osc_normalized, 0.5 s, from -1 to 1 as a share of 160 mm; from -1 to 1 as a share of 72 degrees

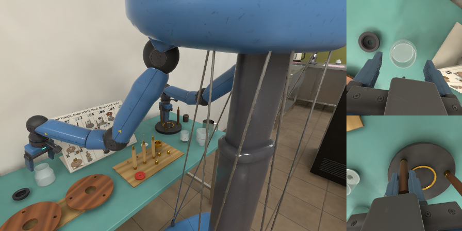R 622 10 114, 0 0 -100, 93 35 0, 19. L 368 713 124, 24 24 -94, 70 -71 0, 82. Base. Camera -473 399 662, 84 -35 -41, -37 -93 1

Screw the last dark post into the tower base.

[-0.001, 0.003, -0.001, -0.001, 0.001, -0.831, 1.00, 0.000, 0.000, 0.000, 0.000, 0.000, 0.000, -0.75, 0.000, 0.000, 0.000]
